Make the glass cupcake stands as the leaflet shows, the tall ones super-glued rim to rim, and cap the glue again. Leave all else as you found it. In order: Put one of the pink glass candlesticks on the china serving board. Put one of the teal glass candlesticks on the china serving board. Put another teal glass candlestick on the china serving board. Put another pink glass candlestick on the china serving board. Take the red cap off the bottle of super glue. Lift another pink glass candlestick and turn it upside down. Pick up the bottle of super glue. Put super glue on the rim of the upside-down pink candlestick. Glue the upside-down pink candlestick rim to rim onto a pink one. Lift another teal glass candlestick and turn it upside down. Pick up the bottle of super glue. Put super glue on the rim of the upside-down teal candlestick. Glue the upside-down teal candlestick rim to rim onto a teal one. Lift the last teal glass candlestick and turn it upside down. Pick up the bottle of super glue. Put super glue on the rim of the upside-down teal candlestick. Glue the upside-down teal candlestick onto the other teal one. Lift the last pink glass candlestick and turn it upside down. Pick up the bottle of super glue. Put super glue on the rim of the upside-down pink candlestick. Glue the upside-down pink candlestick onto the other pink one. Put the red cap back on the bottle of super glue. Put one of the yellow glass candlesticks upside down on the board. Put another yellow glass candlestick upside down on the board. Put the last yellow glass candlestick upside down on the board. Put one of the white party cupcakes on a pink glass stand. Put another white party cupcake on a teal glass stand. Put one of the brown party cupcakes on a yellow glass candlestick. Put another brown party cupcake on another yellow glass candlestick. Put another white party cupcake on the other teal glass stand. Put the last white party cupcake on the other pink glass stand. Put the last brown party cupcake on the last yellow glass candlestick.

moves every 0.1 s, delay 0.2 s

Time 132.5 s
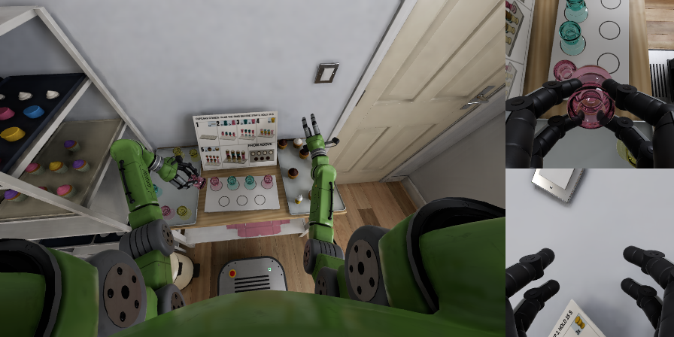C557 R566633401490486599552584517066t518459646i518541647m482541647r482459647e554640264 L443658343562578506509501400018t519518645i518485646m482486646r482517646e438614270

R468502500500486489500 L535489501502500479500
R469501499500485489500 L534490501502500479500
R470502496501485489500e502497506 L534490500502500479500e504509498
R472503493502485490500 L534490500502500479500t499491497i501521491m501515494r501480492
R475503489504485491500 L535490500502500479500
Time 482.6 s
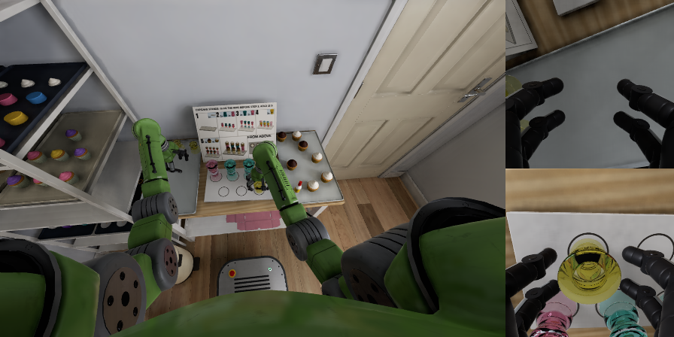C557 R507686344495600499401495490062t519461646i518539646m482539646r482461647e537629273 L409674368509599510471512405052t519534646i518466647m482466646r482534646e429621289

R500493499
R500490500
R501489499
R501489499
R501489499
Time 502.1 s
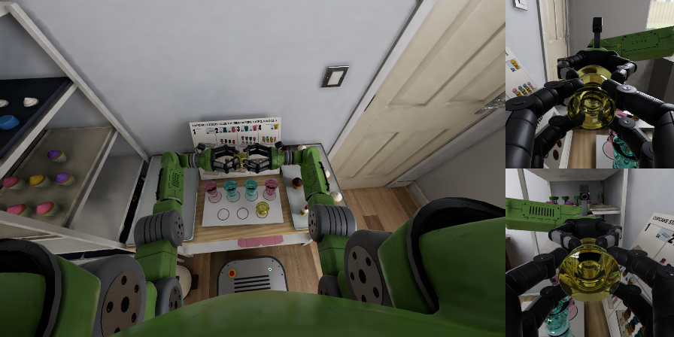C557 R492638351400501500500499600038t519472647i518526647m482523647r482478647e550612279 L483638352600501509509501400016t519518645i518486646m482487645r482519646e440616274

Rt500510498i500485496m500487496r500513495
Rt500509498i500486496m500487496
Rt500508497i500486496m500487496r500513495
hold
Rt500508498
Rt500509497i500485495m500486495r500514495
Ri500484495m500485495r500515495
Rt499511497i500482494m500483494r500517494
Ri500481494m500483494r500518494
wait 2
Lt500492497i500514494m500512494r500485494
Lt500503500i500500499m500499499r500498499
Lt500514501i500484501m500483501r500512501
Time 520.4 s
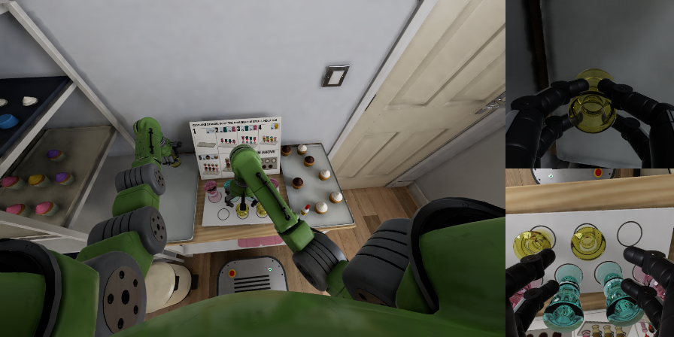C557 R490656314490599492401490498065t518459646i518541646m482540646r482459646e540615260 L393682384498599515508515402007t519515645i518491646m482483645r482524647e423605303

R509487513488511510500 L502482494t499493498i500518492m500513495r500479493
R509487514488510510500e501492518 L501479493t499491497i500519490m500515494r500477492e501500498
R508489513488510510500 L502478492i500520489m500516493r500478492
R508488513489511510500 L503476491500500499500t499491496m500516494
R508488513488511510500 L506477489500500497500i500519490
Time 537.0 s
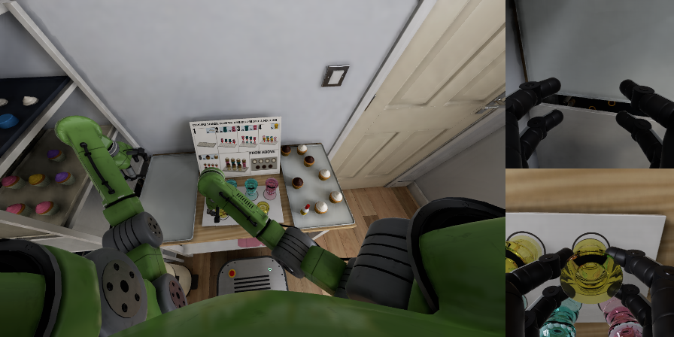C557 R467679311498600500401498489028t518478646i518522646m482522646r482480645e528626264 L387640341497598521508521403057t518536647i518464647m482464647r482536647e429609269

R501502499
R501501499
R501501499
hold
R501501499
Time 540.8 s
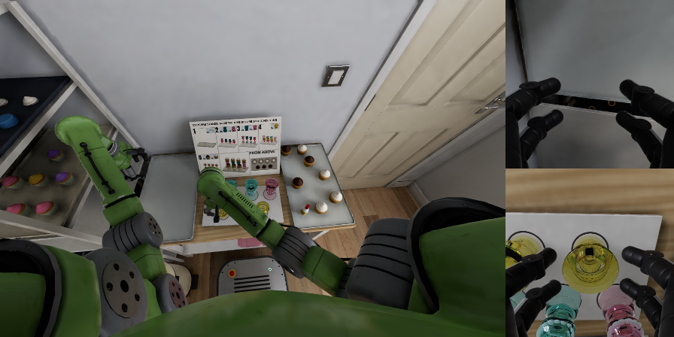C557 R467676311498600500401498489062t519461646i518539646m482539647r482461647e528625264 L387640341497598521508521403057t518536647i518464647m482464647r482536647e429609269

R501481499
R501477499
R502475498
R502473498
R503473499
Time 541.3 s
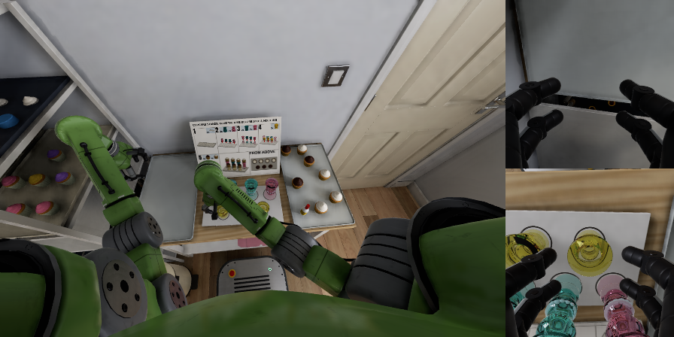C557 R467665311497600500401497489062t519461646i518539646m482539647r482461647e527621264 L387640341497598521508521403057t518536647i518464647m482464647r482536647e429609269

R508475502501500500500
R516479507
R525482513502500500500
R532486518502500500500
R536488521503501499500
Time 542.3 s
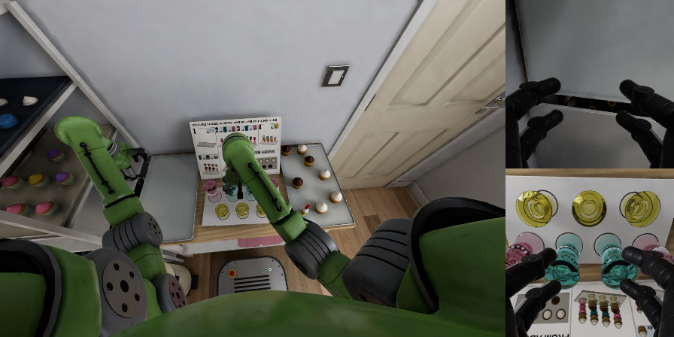C557 R493648326497600508401498490062t519461646i518539646m482539647r482461647e536614264 L387640341497598521508521403057t518536647i518464647m482464647r482536647e428609269

R543494522504500500500
R544497521503500499500
R544499522503500499500
R544500523503500499500
R544502523
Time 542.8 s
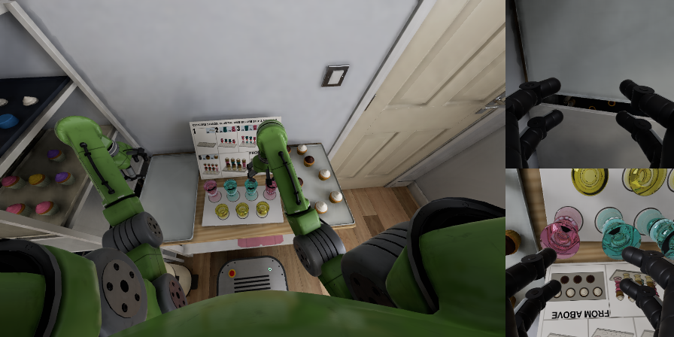C557 R515646338497599513401498489062t519461646i518539646m482539647r482461647e541616265 L387640341497598521508521403057t518536647i518464647m482464647r482536647e428609269

R543501523503501499500
R542501522
R542501521503500499500
R542501521503500499500
R542501521503500500500
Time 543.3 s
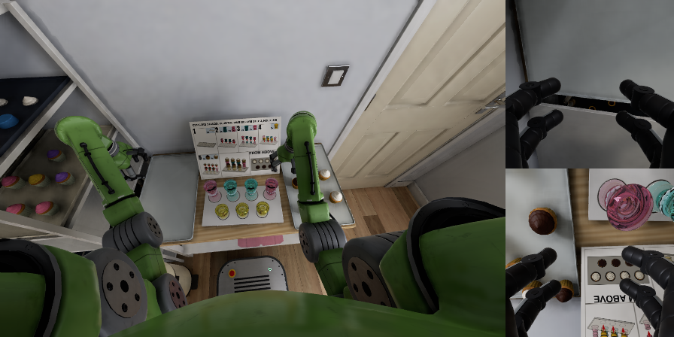C557 R538647351497599516401499489062t519461646i518539646m482539647r482461647e546618271 L387640341497598521508521403057t518536647i518464647m482464647r482536647e428609269

R543501522503500500500
R543501523503500499500
R538504525503500499500
R532507527
R524510530502501500500
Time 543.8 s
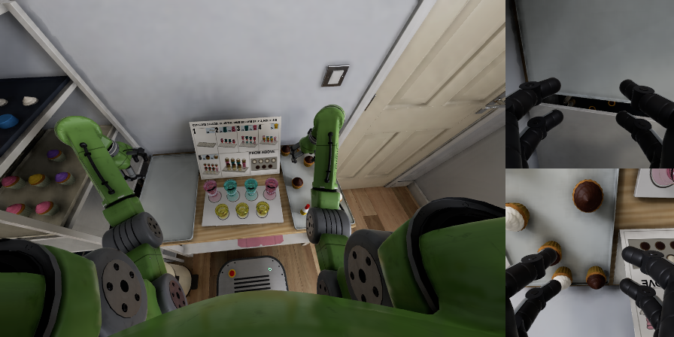C557 R559648363497598520401500489062t519461646i518539646m482539647r482461647e552619281 L387640341497598521508521403057t518536647i518464647m482464647r482536647e428609269

R516512533
R510515536
R508516538
R506516538
R504516537502500499500
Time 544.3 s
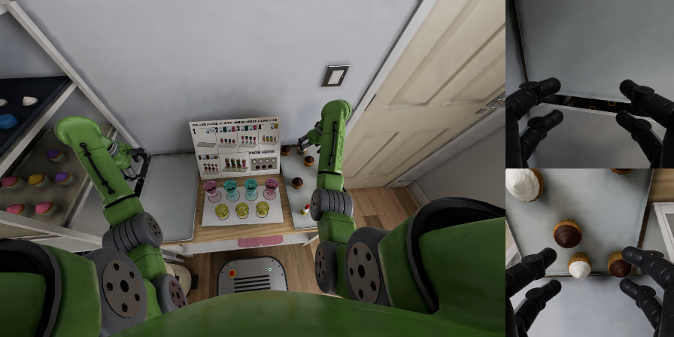C557 R568656381497598520401499490062t519461646i518539646m482539647r482461647e556617296 L387640341497598521508521403057t518536647i518464647m482464647r482536647e428609269

R503517535
R503517533
R502518529
R501518523
R499519514
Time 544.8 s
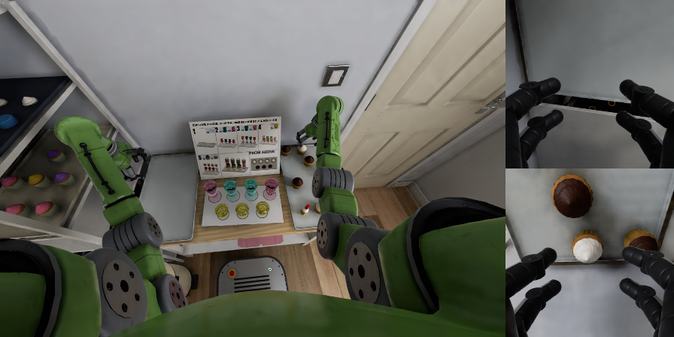C557 R571665399498598521401500489062t519461646i518539646m482539647r482461647e558611310 L387640341497598521508521403057t518536647i518464647m482464647r482536647e428609268

R498518508
R498517504
R498515502
R498510502
R499506501
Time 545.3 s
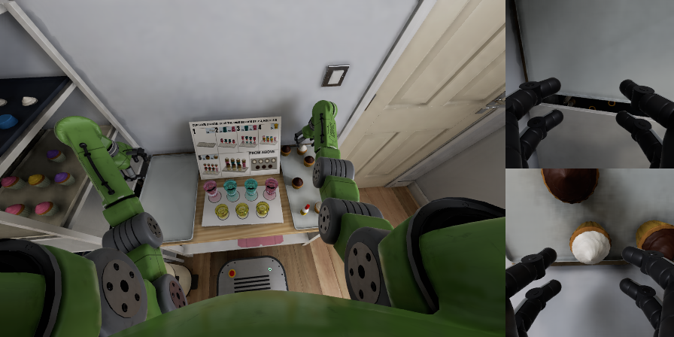C557 R571675404498598522401500490062t519461646i518539646m482539647r482461647e559609314 L387640340497598521508521403057t518536647i518464647m482464647r482536647e428609268

R500502500
hold
hold
hold
hold
R499499499
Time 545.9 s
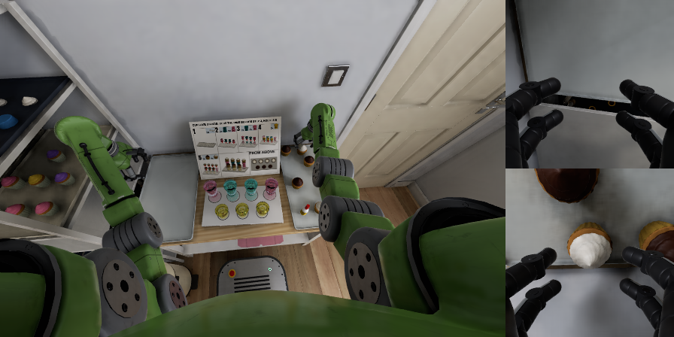C557 R570677405498598522401500490062t519461646i518539646m482539647r482461647e559609315 L387640340497598521508521403057t518536647i518464647m482464647r482536647e428609268

hold
hold
R500499498
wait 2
R500501499
R500503499
R500506498
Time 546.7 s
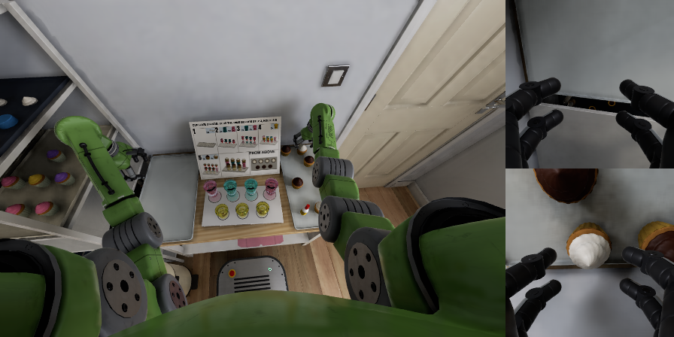C557 R570677405498598522401500490062t519461646i518539646m482539647r482461647e559609315 L387640341497598521508521403057t518536647i518464647m482464647r482536647e428609268

R500509498
R500513498
R500514499
R500515499
R501515498
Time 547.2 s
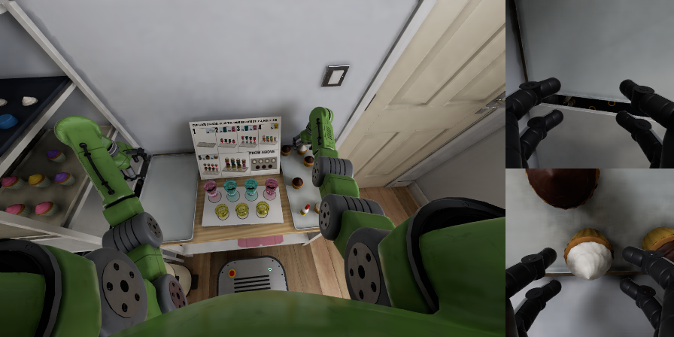C557 R570683405498598522401500490062t519461646i518539646m482539647r482461647e559609316 L387640341497598521508521403057t518536647i518464647m482464647r482536647e428609268

R501513498
R501511498
R500507498
R500505498
hold
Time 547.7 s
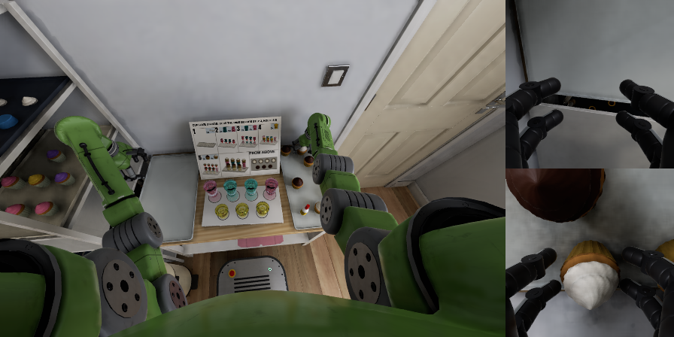C557 R571690405498598522401500490062t519461646i518539646m482539647r482461647e559608317 L387640341497598521508521403057t518536647i518464647m482464647r482536647e428609268

hold
hold
Rt500503500i500497500m500497500r500503500
Rt500505500i500495500m500495500r500505500
Rm500495500
Rt500504500i500495500m500495500r500505500
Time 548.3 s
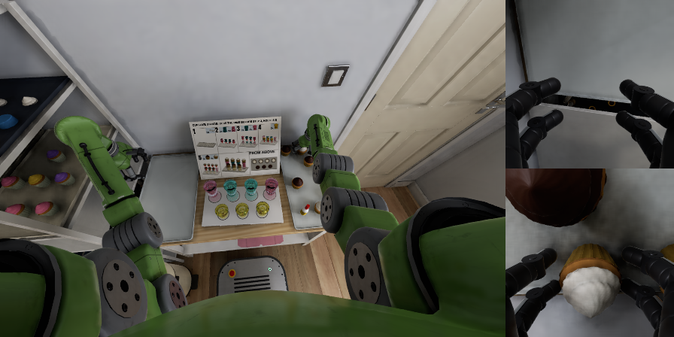C557 R571691405498598522401500490058t519463646i518537646m482537647r482463647e559608317 L387640341497598521508521403057t518536647i518464647m482464647r482536647e428609268

Rt500504500i500495500m500495500r500505500
Rt500504500i500495500m500495500r500505500
Rt500504500i500495500m500495500r500505500
Rt500504500i500495500m500495500r500505500
Rt500504500i500496500m500495500r500505500
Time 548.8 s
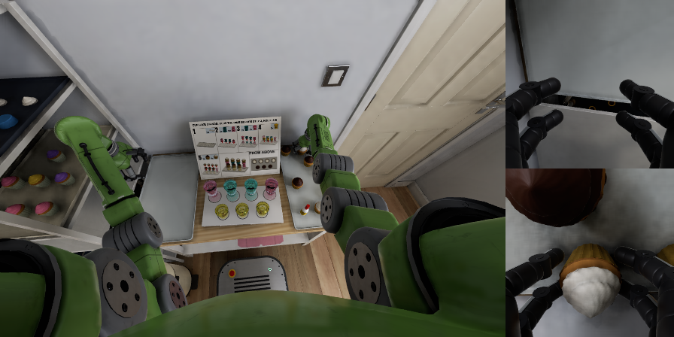C557 R571691405498598522401500490045t519469646i518530646m482530647r482470647e559608317 L387640341497598521508521403057t518536647i518464647m482464647r482536647e428609268

Rt500504500i500496500m500495500r500505500
Rt500504500i500496500m500495500r500505500
Rt500504501i500500501m500499500r500501500
Rt499500500i500499500m500498499r500503499
Rt500503499i500493498m500492498r500508498
Rt500504498i500490497m500489497r500510497
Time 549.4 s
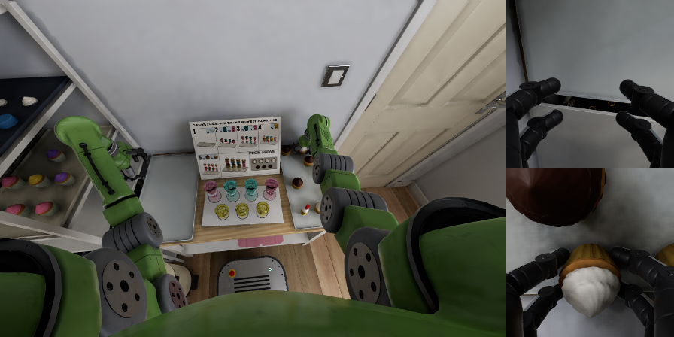C557 R571691405498598522401500490037t519475647i518527647m482527647r482474647e559608317 L387640341497598521508521403057t518536647i518464647m482464647r482536647e428609268

hold
Ri500492498m500491498
hold
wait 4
R500497498
R500496498
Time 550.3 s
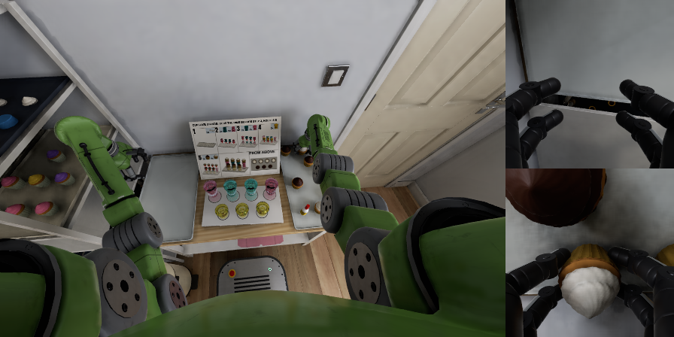C557 R571691405498598522401500490035t519475646i518525646m482525646r482475647e559608317 L387640341497598521508521403057t518536647i518464647m482464647r482536647e428609268

R500494498
R500493498
R500492498
R500490498
R500486498
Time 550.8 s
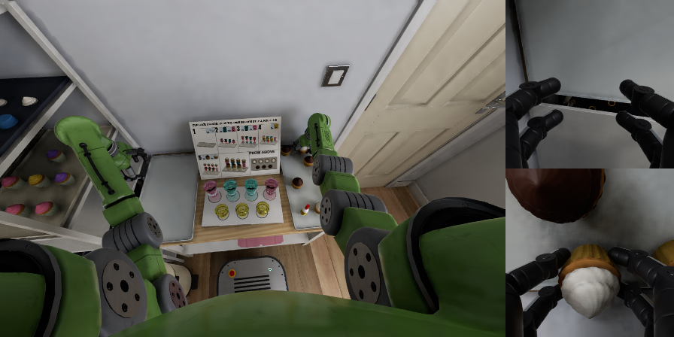C557 R571688405498598522401500490035t519475646i518525646m482525646r482475647e559609316 L387640341497598521508521403057t518536647i518464647m482464647r482536647e428609268

R500484497
R500480496
R500477494
R500474494
R501473494
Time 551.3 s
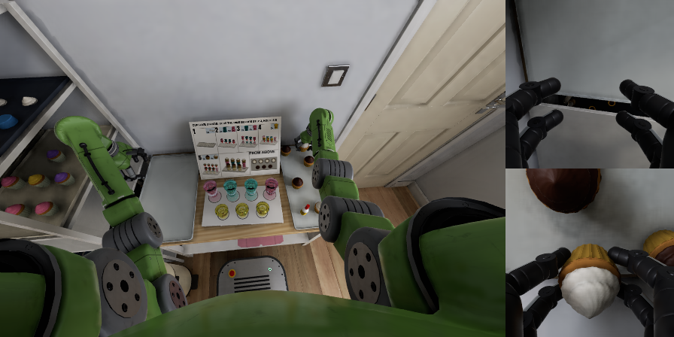C557 R571678403498597522401500490034t519475646i518525646m482525646r482475647e559611313 L387640340497598521508521403057t518536647i518464647m482464647r482536647e428609268

R500473492
R499473490
R496475484
R492476478
R489478471
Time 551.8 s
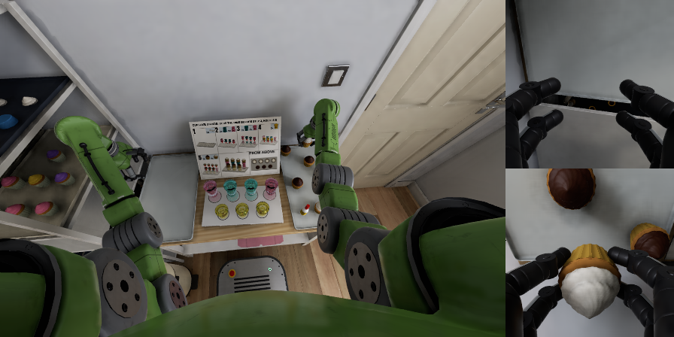C557 R570666399498597523401501490034t519475646i518525646m482525646r482475647e558612309 L387640341497598521508521403057t518536647i518464647m482464647r482536647e428609268

R487479466e493513478
R486480464
R486481465
R486482466
R485483466
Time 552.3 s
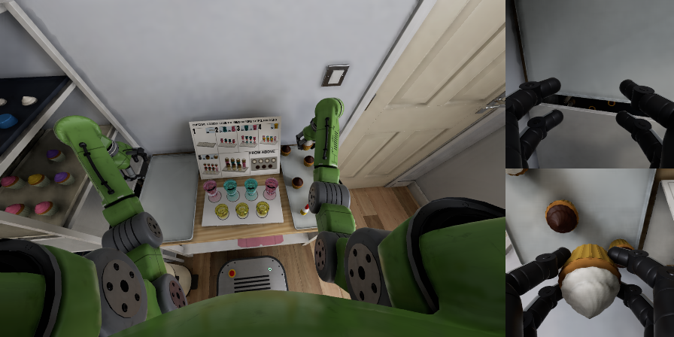C557 R567654383498597523400501490034t519475646i518525646m482525646r482475647e557618295 L390640342497598521508521402057t518536647i518464647m482464647r482536647e430609270

R480486468
R476489471498499501500
R470493475
R465495479499498500500
R462497481
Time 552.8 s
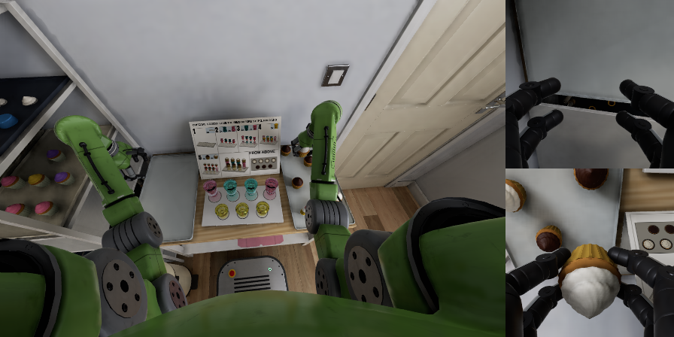C557 R555648367498597523401500490034t519475646i518525646m482525646r482475647e552619283 L390640342497598521508521402057t518536647i518464647m482464647r482536647e430609270

R461497482499498501500
R461498482
R460498481499498501500
R459498481e489501491
R459499482500498500500
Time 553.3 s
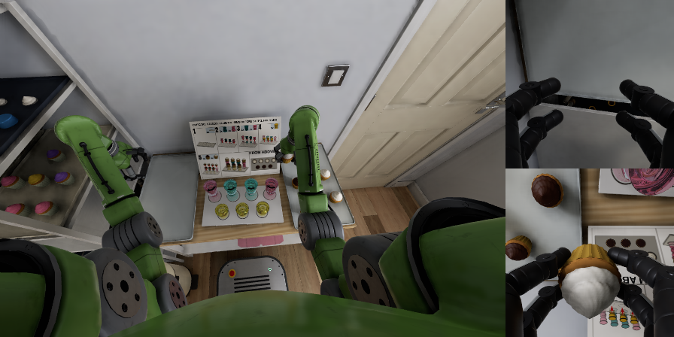C557 R533646357497598522401500486034t519475646i518525646m482525646r482475646e546619275 L390640342497598521508521402057t518536647i518464647m482464647r482536647e431609270

R461500484
R462500485499498501500
R461500486499498501500
R460500487
R461500488500498501500
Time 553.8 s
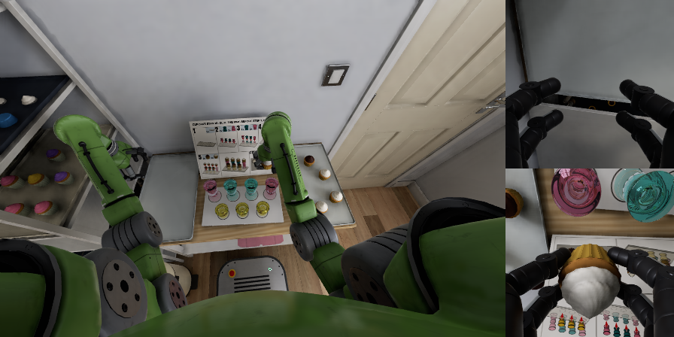C557 R514646350497598522401501484034t519475646i518525646m482525646r482475646e541618272 L390640342497598521508521402057t518536647i518464647m482464647r482536647e431609270

R462499487500498501500
R461499487500498501500
R461499487
R462500487500498500500
R463500488500498500500
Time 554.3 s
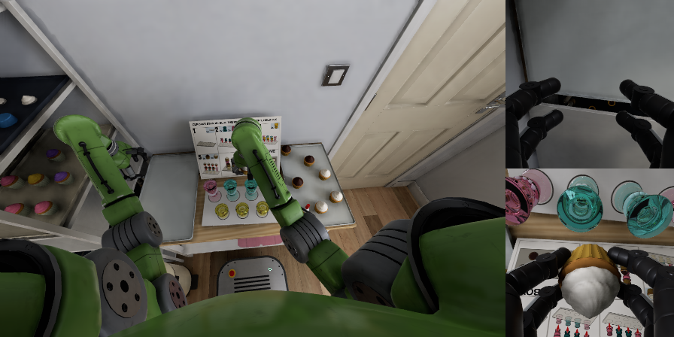C557 R490646343496598522402501481034t519475646i518525646m482525646r482475646e534616272 L390640342497598521508521402057t518536647i518464647m482464647r482536647e431609270

R462500488500498501500
R460499488500498501500
R461499488500498501500
R464499489
R470502490500499501500
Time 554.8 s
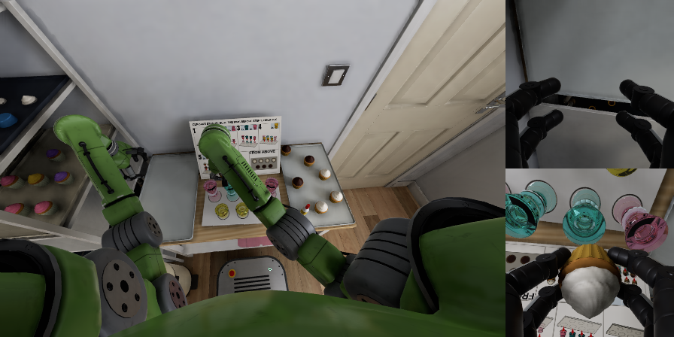C557 R472646338496598521402501478034t519475646i518525646m482525646r482475646e524613274 L390640342497598521508521402057t518536647i518464647m482464647r482536647e431609270

R476504492
R481507494500499501500
R486508495
R490510496
R494511497
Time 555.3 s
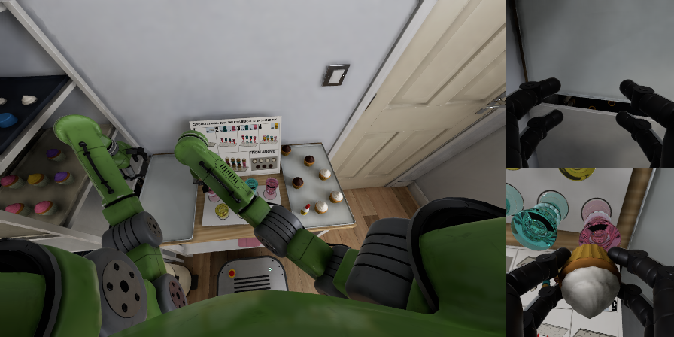C557 R459649334495598521403501477034t519475646i518525646m482525646r482475646e518612275 L390640342498598521508521402057t518536647i518464647m482464647r482536647e431609270

R497509498t500505499m500493498
R499507498
R501504499
R502503499
hold
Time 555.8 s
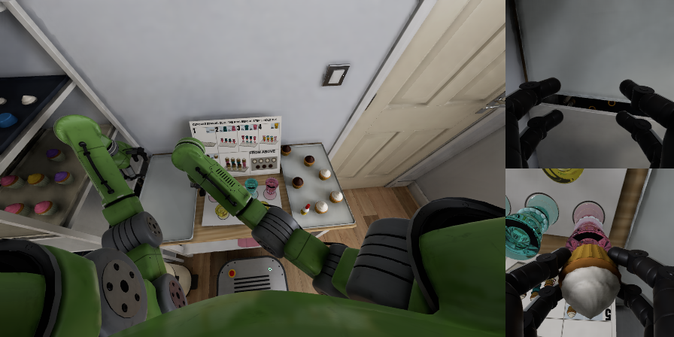C557 R457654334495598521403500477034t519475646i518525646m482525646r482475646e517614274 L390640342498598521508521402057t518536647i518464647m482464647r482536647e431609270

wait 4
R502500499
hold
R502499499
hold
hold
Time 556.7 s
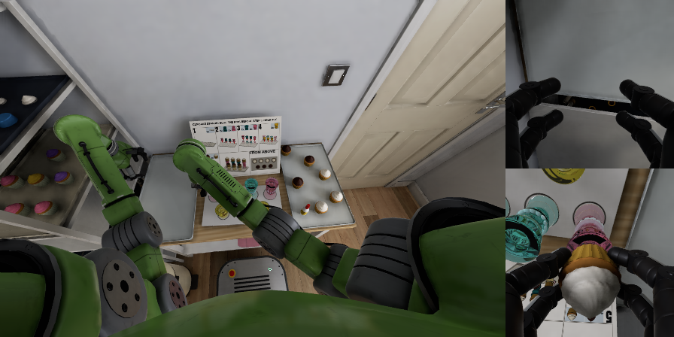C557 R457655334495598521403500477034t519475646i518525646m482525646r482475646e518614274 L390640342498598521508521402057t518536647i518464647m482464647r482536647e431609270

hold
R501500499
R501501498
R501502498
R501503498
R501503498
R501502498
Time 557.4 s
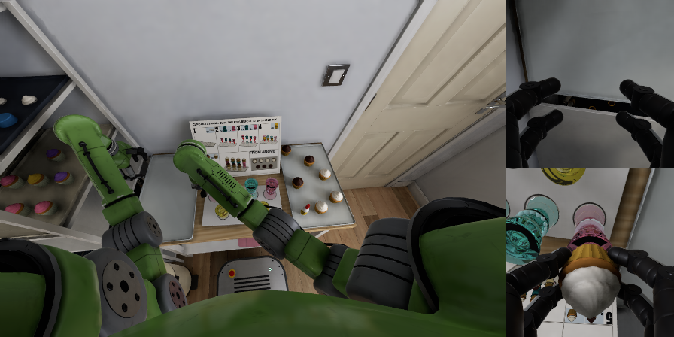C557 R457656333495598521403500477034t519475646i518525646m482525646r482475646e518615274 L390640342498598521508521402057t518536647i518464647m482464647r482536647e431609270

R501501499
R501501500
R501501500
R501502499
R501502499
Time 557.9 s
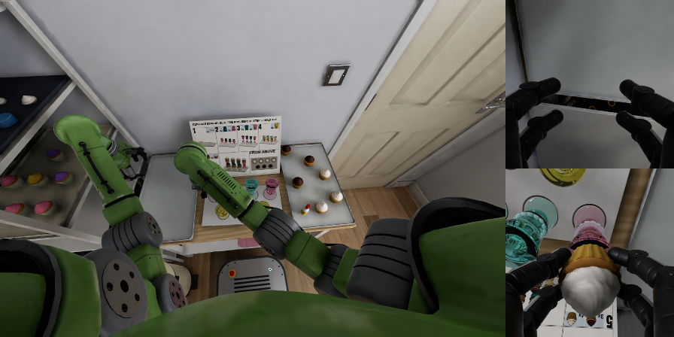C557 R457657334495598521403500477034t519475646i518525646m482525646r482475646e518615274 L390640342498598521508521402057t518536647i518464647m482464647r482536647e431609270

R501502499
hold
R501500498
hold
R501500499
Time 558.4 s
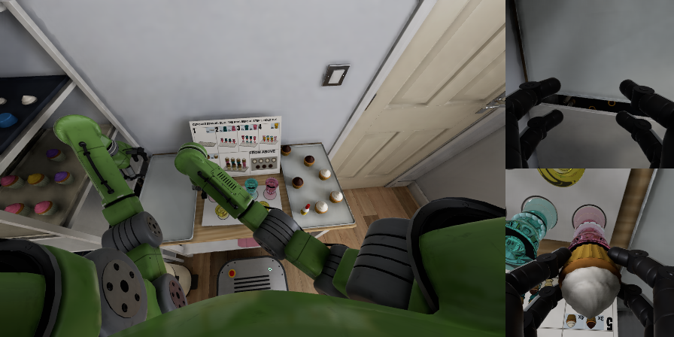C557 R457658333495598521403500477034t519475646i518525646m482525646r482475646e518616274 L390640342498598521508521402057t518536647i518464647m482464647r482536647e431609270

hold
hold
Rt500504499i500494499m500494499r500506499
Rt500501500i500498500m500498500r500502500
Rt500499500i500501500m500501500r500499500
Rt500498500i500501500m500501500r500499500
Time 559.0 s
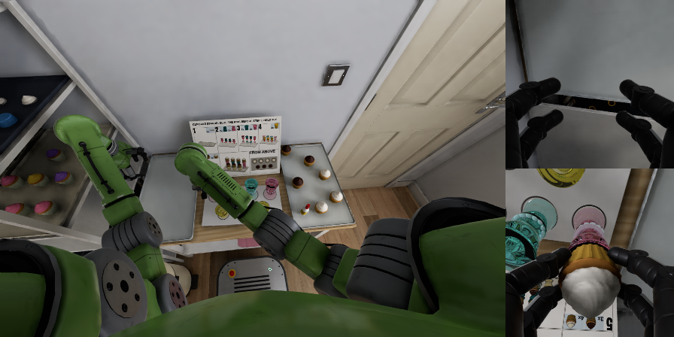C557 R457658333495598521403500477034t519475646i518525646m482525647r482475647e518616274 L390640342498598521508521402057t518536647i518464647m482464647r482536647e431609270

Rt500498500i500502500m500502500r500498500
Rt500497500i500502500m500502500r500498500
Rt500495500i500506500m500506500r500494500
Rt500490500i500510500m500511500r500490500
Ri500509500r500491500
Rt499494500
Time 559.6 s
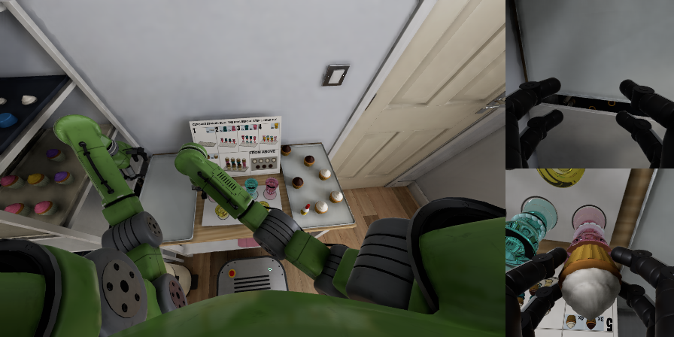C557 R457658333495598521403500477047t519468646i518532646m482532647r482468647e518616274 L390640342498598521508521402057t518536647i518464647m482464647r482536647e431609270

hold
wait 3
R501498499t500496500i500504500m500503500r500496500
R501496499
R502493499
R502491499
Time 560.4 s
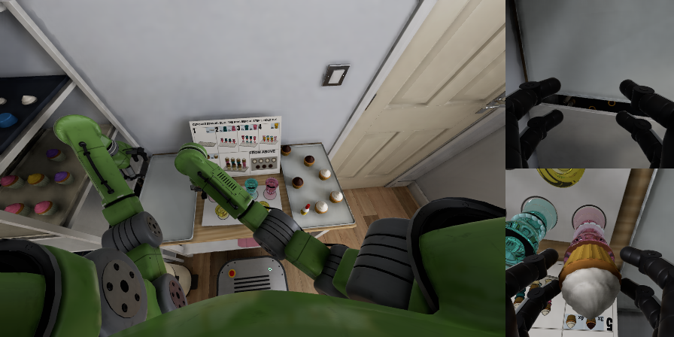C557 R457658333495598521403500477062t518461646i518539646m482539647r482461647e518616274 L390640342498598521508521402057t518536647i518464647m482464647r482536647e431609270

R502487499
R501484499
R501482499
R501479499
R502476499
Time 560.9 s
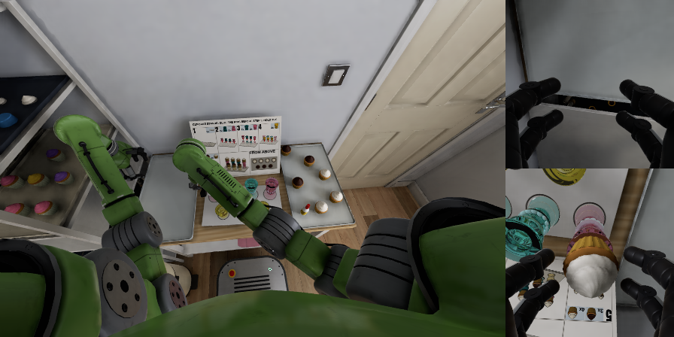C557 R457651333495598521403500476066t518459646i518541646m482540647r482459647e517613274 L390640342498598521508521402057t518536647i518464647m482464647r482536647e431609270

R504475500
R509477502500501500500
R517480504
R527485509499503499500
R536490513499504499500
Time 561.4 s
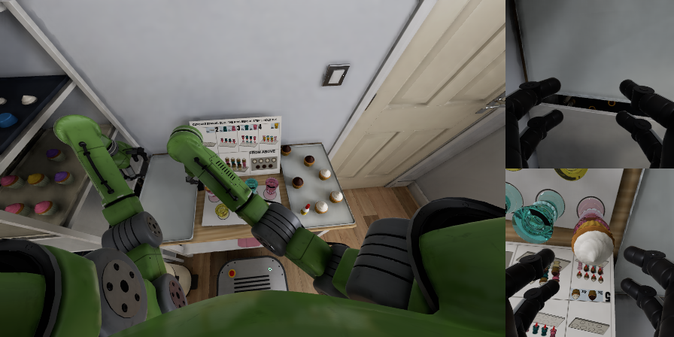C557 R459640334495598521403500477066t518459646i518541646m482541647r482459647e518607275 L390640342498598521508521402057t518536647i518464647m482464647r482536647e431609270

R542495515498504500500
R544498514498504500500
R546499513499505499500
R547500513499505499500
R548501513499504499500
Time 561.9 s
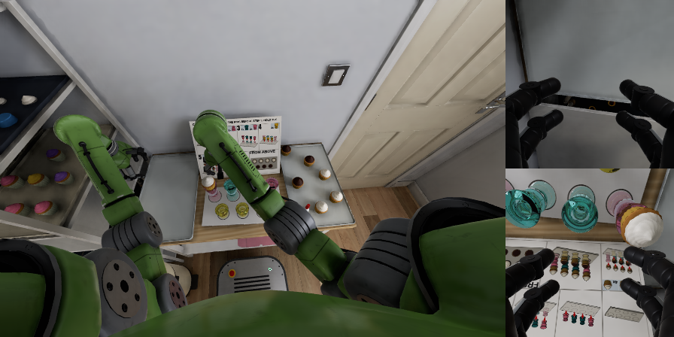C557 R479637341496598519401499484066t518459646i518541646m482541647r482459647e528607275 L390640342498598521508521402057t518536647i518464647m482464647r482536647e431609270

R548503511499503500500
R547505509499503500500
R547507508499503499500
R548506508
R548505508500502499500
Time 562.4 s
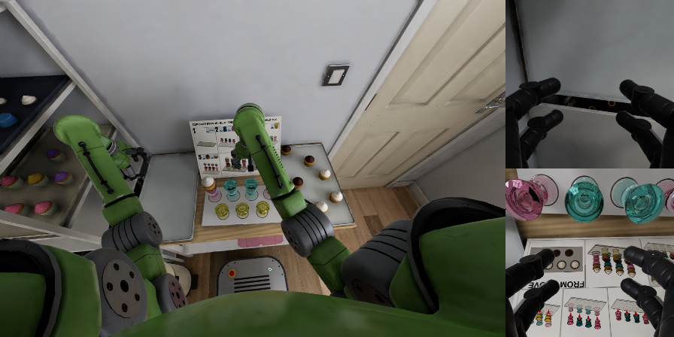C557 R504638347497598517400499490066t518459646i518541646m482541647r482459647e538609274 L390640342498598521508521402057t518536647i518464647m482464647r482536647e431609270

R548505508499503499500
R549506508499503499500
R550506509500503500500
R549506509500503500500
R548506507499502499500
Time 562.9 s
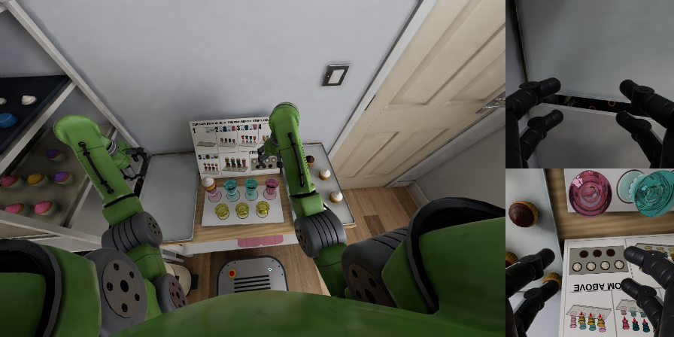C557 R529642352498599516400499494066t518459646i518541646m482541647r482459647e545611273 L390640342498598521508521402057t518536647i518464647m482464647r482536647e431609270

R547507506499502499500
R546509506500502499500
R543511506500502499500
R541514505500502499500
R540517505500502499500
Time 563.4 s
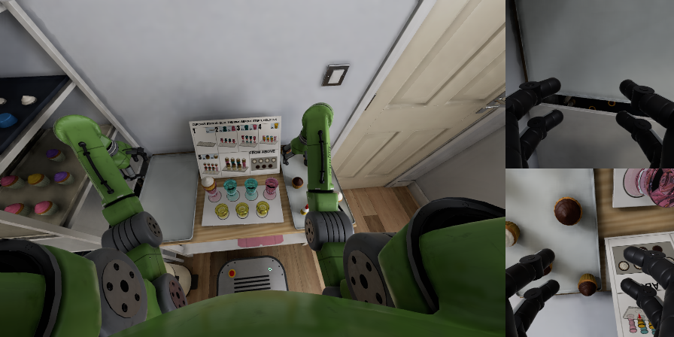C557 R554646356499599515400499498066t518459646i518541646m482541647r482459647e552613276 L390640342498598521508521402057t518536647i518464647m482464647r482536647e431609270

R540518505500502499500
R539518504
R539518504500502500500
R539518504
R539518503500502499500
